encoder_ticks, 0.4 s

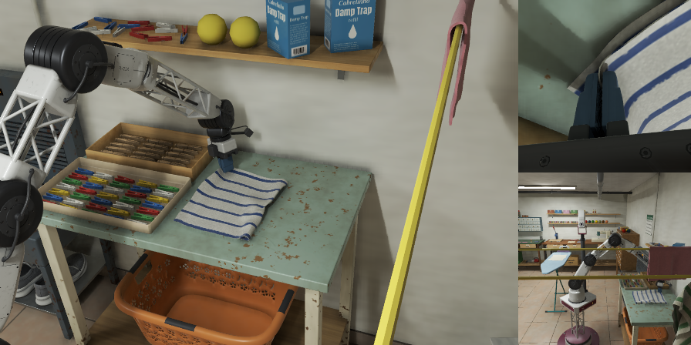R joints -36 32 9 88 -13 55 29, 799 523 884, 5 -18 -98, 25 -95 19, 2. Camera 327 -921 1830, 32 78 -54, 91 -40 -4
1639,2413,2154,3054,1903,2670,2378,2

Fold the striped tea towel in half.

1639,2413,2153,3055,1902,2670,2378,20
